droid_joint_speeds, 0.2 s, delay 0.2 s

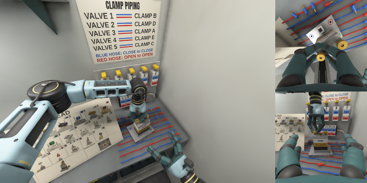R joints -38 37 -22 134 8 10 94, 356 -65 1011, 77 64 7, 64 -77 0, 112, tips 19 -66 131, 19 66 131, -19 66 131, -19 -66 131. L joints 93 27 -97 94 -88 84 -18, 474 67 1007, 0 1 -100, 8 -100 -1, 0, tips 19 5 131, 19 -6 131, -19 -19 131, -19 18 131. Torso joints 762. Base. Camera 136 13 1474, 77 12 -62, 16 -99 0

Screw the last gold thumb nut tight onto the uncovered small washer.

[0.00, 0.00, 0.00, 0.00, 0.00, 0.00, 0.00, 0.00, 0.000, 0.000, 0.000, 0.000, 0.000, 0.000, 0.000, 0.000, 0.000, 0.000, 0.000, 0.000, -0.01, -0.05, 0.02, 0.01, -0.01, 0.02, -1.10, 1.00, 0.000, 0.000, 0.000, 0.000, 0.000, 0.000, 0.000, 0.000, 0.000, 0.000, 0.000, 0.000, 0.000, 0.000, 0.000, 0.00]
